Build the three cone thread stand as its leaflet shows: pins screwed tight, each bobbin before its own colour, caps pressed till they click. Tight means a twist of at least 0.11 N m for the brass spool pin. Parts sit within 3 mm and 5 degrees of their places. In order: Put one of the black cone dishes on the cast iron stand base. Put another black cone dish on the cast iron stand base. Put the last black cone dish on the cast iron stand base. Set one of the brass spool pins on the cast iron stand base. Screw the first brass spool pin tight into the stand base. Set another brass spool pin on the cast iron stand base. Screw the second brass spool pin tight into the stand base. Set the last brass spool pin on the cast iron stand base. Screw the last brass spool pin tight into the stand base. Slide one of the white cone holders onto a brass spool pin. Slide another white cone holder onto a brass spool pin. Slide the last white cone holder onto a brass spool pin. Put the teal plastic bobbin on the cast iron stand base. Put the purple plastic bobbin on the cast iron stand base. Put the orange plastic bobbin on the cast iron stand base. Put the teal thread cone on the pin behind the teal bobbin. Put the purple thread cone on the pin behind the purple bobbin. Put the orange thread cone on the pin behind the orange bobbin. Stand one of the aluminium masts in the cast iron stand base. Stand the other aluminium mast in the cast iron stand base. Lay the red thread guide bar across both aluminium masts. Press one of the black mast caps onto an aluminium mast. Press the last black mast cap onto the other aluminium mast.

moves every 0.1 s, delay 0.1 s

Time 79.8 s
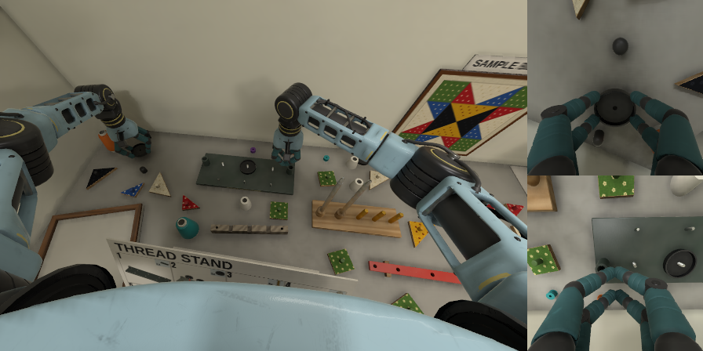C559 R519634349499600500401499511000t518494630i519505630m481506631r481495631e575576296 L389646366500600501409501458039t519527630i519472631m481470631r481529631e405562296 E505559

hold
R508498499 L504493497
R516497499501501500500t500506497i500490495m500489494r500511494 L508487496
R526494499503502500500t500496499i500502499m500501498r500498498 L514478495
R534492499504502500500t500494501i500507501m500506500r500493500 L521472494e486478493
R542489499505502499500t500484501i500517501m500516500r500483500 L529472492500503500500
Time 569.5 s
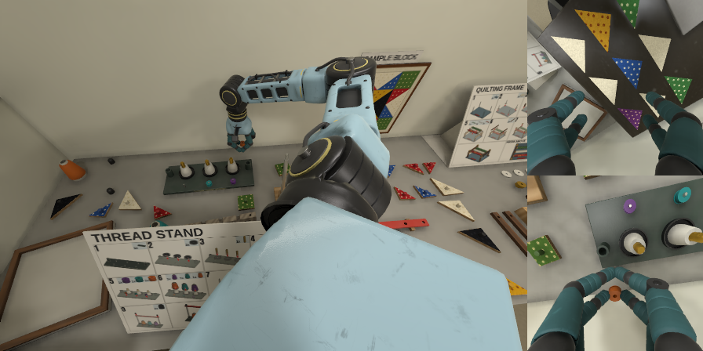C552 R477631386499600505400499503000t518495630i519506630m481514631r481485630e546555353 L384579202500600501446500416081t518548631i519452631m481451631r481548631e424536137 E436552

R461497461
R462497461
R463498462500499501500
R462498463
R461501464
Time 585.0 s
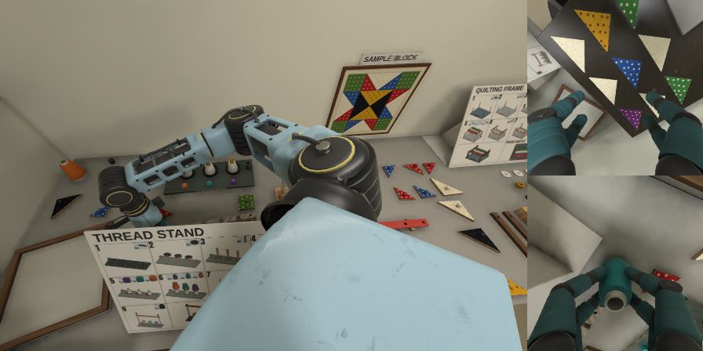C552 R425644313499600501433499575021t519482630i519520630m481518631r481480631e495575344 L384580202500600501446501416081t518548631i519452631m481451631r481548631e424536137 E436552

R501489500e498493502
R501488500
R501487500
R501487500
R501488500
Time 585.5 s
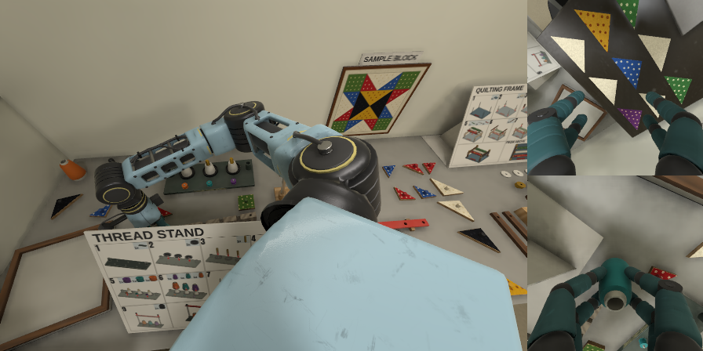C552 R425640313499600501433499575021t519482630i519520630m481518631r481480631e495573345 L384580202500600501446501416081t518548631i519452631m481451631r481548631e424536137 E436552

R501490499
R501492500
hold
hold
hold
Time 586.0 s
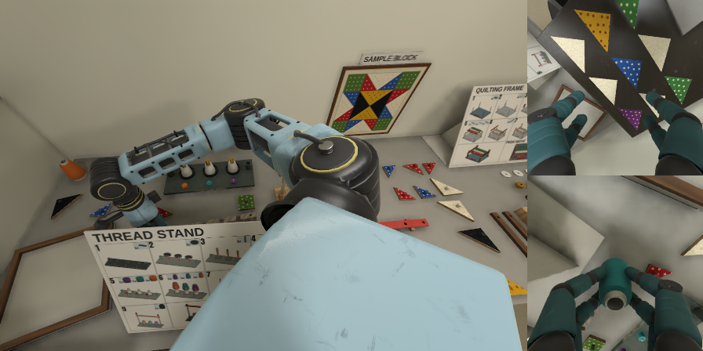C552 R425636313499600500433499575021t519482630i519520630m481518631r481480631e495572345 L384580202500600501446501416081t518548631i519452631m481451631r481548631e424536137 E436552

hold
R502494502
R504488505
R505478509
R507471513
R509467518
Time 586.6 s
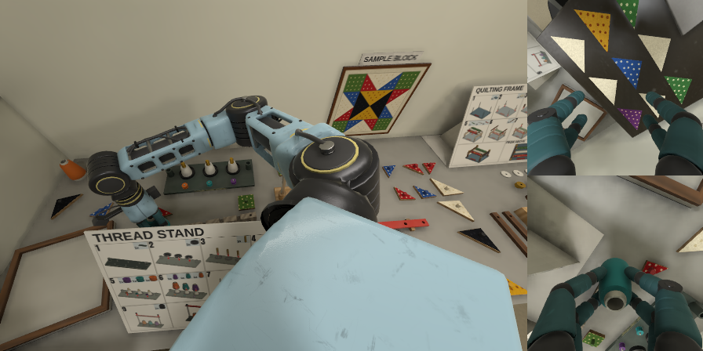C552 R426631315499600501433499575021t519482630i519520630m481518631r481480631e496570347 L384580202500600501446501416081t518548631i519452631m481451631r481548631e424536137 E436552

R511467521500499500500
R514472528500495499500
R517479534500490499500
R519486541500486499500
R519491544500483500500
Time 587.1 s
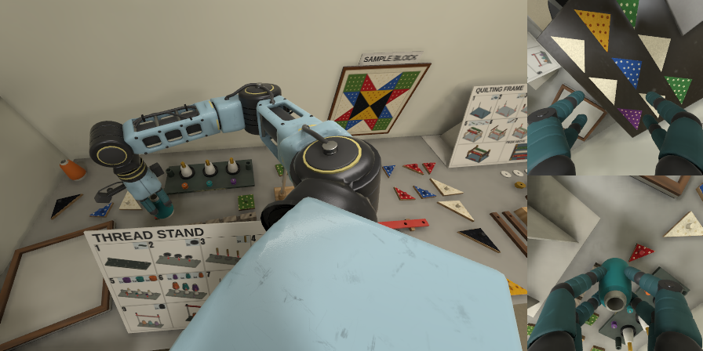C552 R431621326499600500428499569021t519482630i519520630m481518631r481480631e504565352 L384580202500600501446501416081t518548631i519452631m481451631r481548631e424536137 E436552

R519494545501483500500
R519496545501482500500
R519496545501483500500e523490507
R520496546501483500500e523490506
R520495546501483500500e521490505
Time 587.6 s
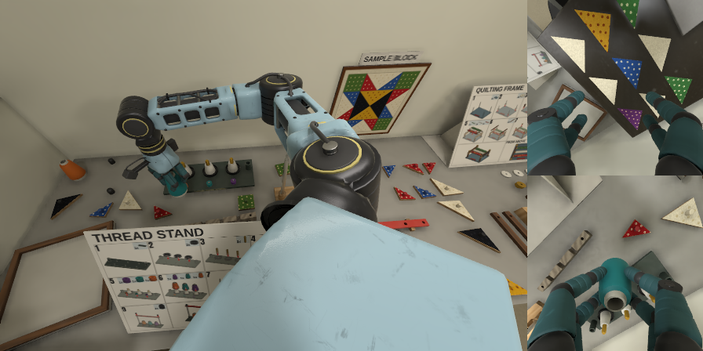C552 R437619343499600501414499550021t519482630i519520630m481518631r481480631e514561355 L384579202500600501446501416081t518548631i519452631m481451631r481548631e424536137 E436552

R520495546500483499500
R521496546500483499500
R521497546500483500500
R521498546501485500500t499515494i501473487m501474487r501528486
R521500544501488500500i501473487m501474487r501528486
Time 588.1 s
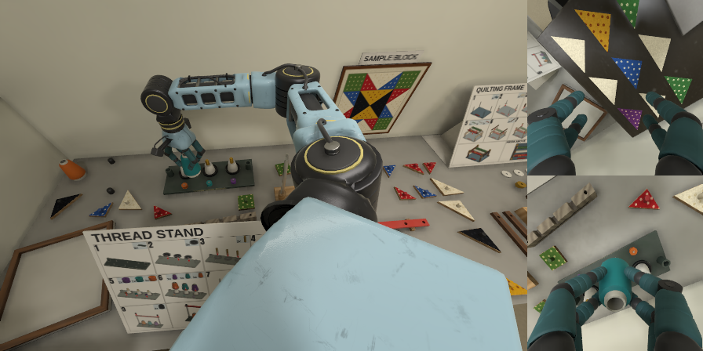C552 R444618361499600500404499529021t519482630i519519630m481518630r481481631e522559356 L384579202500600501446501416081t518548631i519452631m481451631r481548631e424536137 E436552

R519502541i501473487m501474487r501528486
R515506536i501474487m501474487r501527486
R510511528i501474487m501474487r501527486
R506516519i501474488m501474488r501527487
R503518510i501474488m501474488r501527487
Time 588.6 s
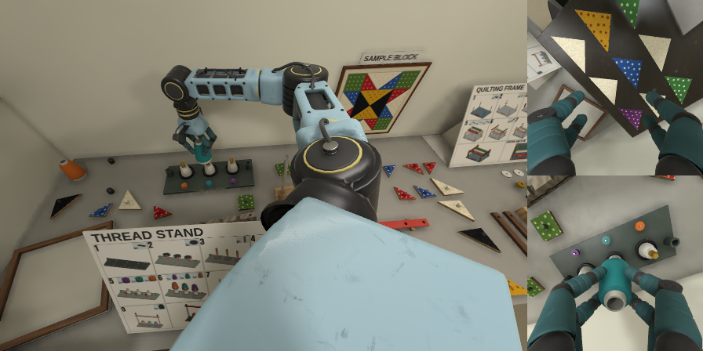C552 R449621375499600500403499523021t519482630i519519630m481518630r481481630e524559356 L384579202500600501446501416081t518548631i519452631m481451631r481548631e424536137 E436552

R502516504i501474488m501474488r501527487
R501510500i501474488m501474488r501527487
R501505499i502474488m502474488r501527487
Ri502474488m502474488r502527487
Ri502474488m502474488r502527487
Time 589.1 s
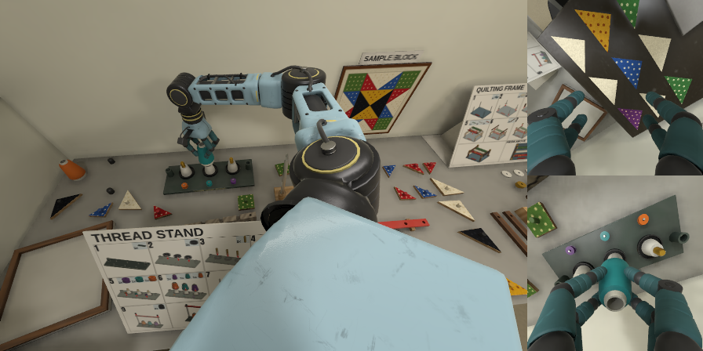C552 R449625376499600501403499523020t519482630i519519630m481518630r481481630e524560356 L384579202500600501446501416081t518548631i519452631m481451631r481548631e424536137 E436552

Ri502474488m502474488r502527487
Ri502474488m502474488r502527487
Ri502474488m502474488r502527487
Ri502474488m502474488r502527487
Ri502474488m502474488r502527487
R500499498i502474488m502474488r502527487
Ri502474488m502474488r502528487
Ri502474488m502474488r502528487
R501499499i502474488m502474488r502527487
Ri502474488m502474488r502527487
Ri502474488m502474488r502528487
Ri502474488m502474488r502528487
R501500499i502474488m502474488r502528487
R501502499i502474488m502474488r502527487
R501504499i502474488m502474488r502527487
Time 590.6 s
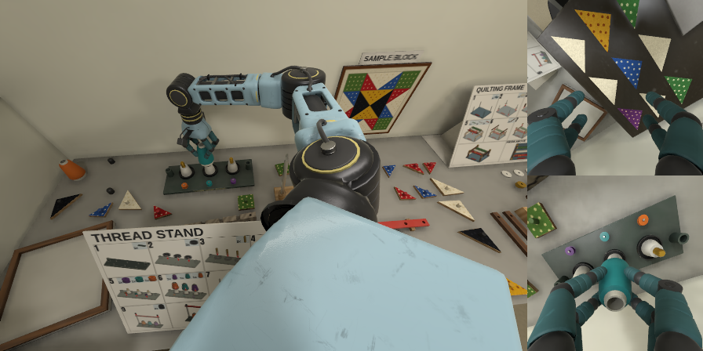C552 R449626376499600501403499523020t519482630i519519630m481518630r481481630e524560356 L384579202500600501446501416081t518548631i519452631m481451631r481548631e424536137 E436552

R501507499i502474488m502474488r502528487
R501510500t498514495i502474488m502474488r502528487
R501512500i502474487m502474487r502528486
R502513500i502474488m502474488r502527487
R502514500i502474488m502474488r502527487
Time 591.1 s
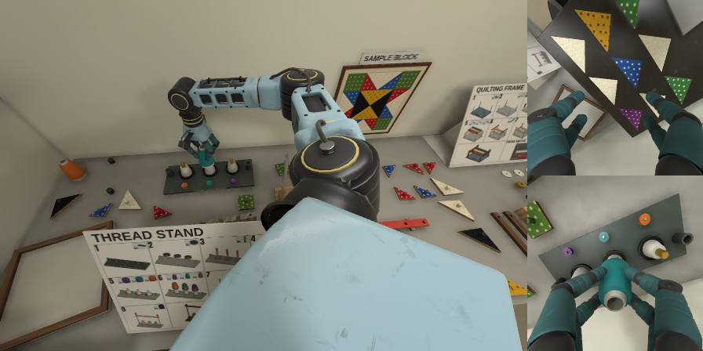C552 R449629376499600501403499523021t519482630i519519630m481518630r481481630e523562356 L384579202500600501446501416081t518548631i519452631m481451631r481548631e424536137 E436552

R501514499i502474488m502474488r502527487
R501513498i502474488m502474488r502527487
R501512498i502474488m503474488r502527487
R501511498i503474488m503474488r503527487
R501509498i503474488m503474488r503527487
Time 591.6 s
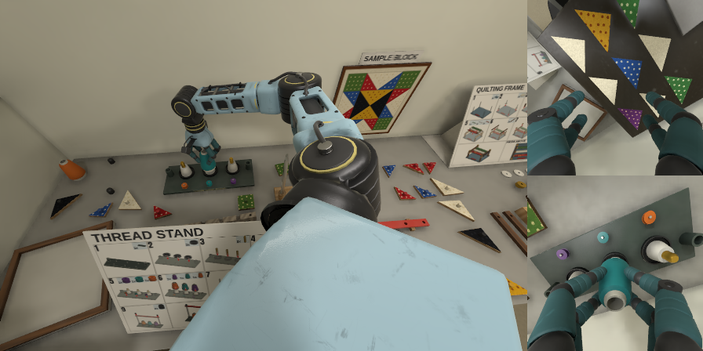C552 R450635376499600501403499523021t519482630i519519630m481518630r481481630e523563355 L384579202500600501446501416081t518548631i519452631m481451631r481548631e424536137 E436552

R501507499i503474488m503474488r503527487
R501505499i503474488m503474488r503527487
Ri503474488m503474488r503527487
Ri503474488m503474488r503527487
Ri503474488m503474488r503527487
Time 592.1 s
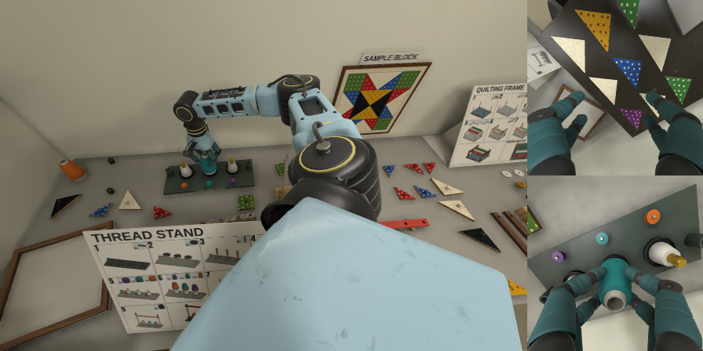C552 R450637375499600501403499523021t519482630i519519630m481518630r481481630e523564355 L384579202500600501446501416081t518548631i519452631m481451631r481548631e424536137 E436552

Ri503474488m503474488r503527487
Ri503474488m503474488r503527487
Ri503474488m503474488r503527487
Ri503474488m503474488r503527487
Ri503474488m503474488r503527487
Ri503474487m503474487r503527486
Ri503474487m503474487r503527486
R500499500i503474488m503474488r503527487
R500500500i503474488m503474488r503527487
R500501500i503474488m503474488r503527487
R500502499i503474488m503474488r503527487
R500502499i503474488m503474488r503527487
R500502500i503474488m503474488r503527487
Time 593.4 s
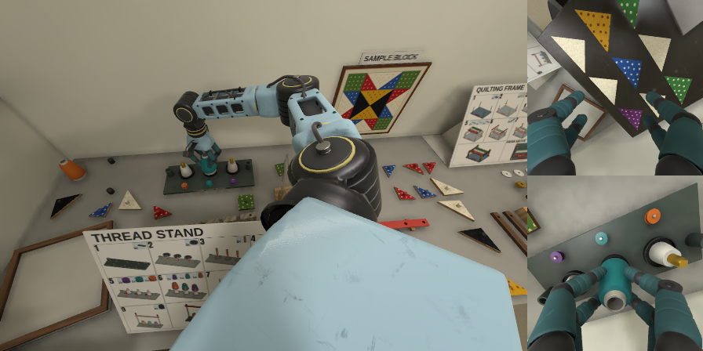C552 R449638375499600501403499523021t519482630i519519630m481518630r481481630e522564355 L384579202500600501446501416081t518548631i519452631m481451631r481548631e424536137 E436552

Ri503474488m503474488r503527487
R500501500i503474488m503474488r503527487
Ri503474488m503474488r503527487
Ri503474488m503474488r503527487
R501500499i503474488m503474488r503527487
Ri503474488m503474488r503527487
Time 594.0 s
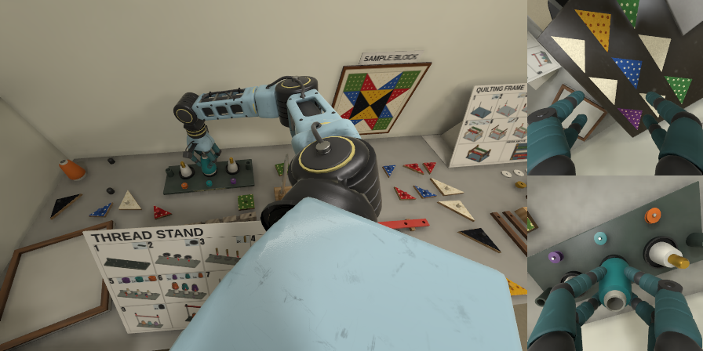C552 R449639376499600501403499523021t519482630i519519630m481518630r481481630e522565355 L384579202500600501446501416081t518548631i519452631m481451631r481548631e424536137 E436552

Ri503474488m503474488r503527487
Ri503474488m503474488r503527487
Ri503474488m503474488r503527487
Ri503474488m503474488r503527487
Ri503474487m503474487r503527486
R501500500t499508497i502485494m502485494r502516494
Rt500501500i500499500m500499500r500502500
Rt500498500i500502500m500502500r500498500
Rt500496500i500503500m500504500r500497500
Rt499491500i500507500m500508500r500492500
Rt499490500i500509500m500510500r500492500
Ri500507500m500507500
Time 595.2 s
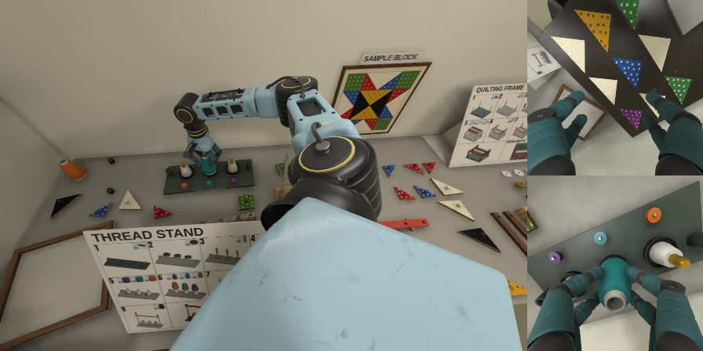C552 R449639376499600501403499523034t519475630i519525630m481524631r481475631e522565355 L384579202500600501446501416081t518548631i519452631m481451631r481548631e424536137 E436552

Rt500498500i500502500m500503500r500498500
Rt500494500i500506500m500506500r500494500
R501498499
hold
Rt500499500
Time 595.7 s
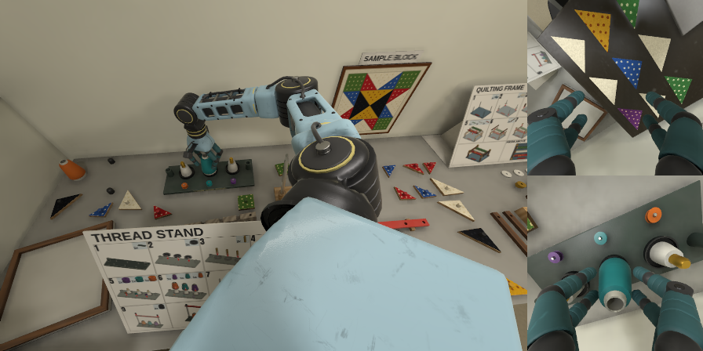C552 R449639376499600501403499523051t519466630i519533630m481533631r481467631e522565355 L384579202500600501446501416081t518548631i519452631m481451631r481548631e424536137 E436552

hold
hold
R501491499m500501500e500494501
R501482498t500499500m500502500r500499500
R501469498
R502459498i500501500r500498500
